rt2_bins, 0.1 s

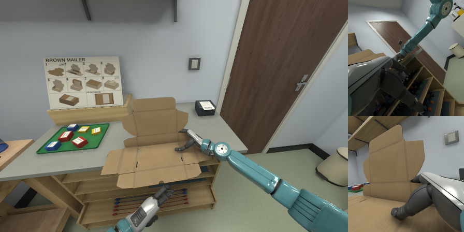R 584 -76 906, 15 87 -47, 90 7 42, 65, tips 21 8 125, 21 88 125, 4 89 125. L 353 7 816, 43 -50 -75, -49 56 -66, 96, tips 16 12 123, 22 -104 125, 5 -106 125. Base. Head -7 34. Camera 166 -11 1350, 82 -11 -56, -13 -99 0

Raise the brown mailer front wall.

0 128 128 128 128 128 128 44 128 128 128 128 128 128 128 128 128 132 126 128 127 128 128 0 128 128 128 128 128 128 128 128 128 128 128 128 128 128
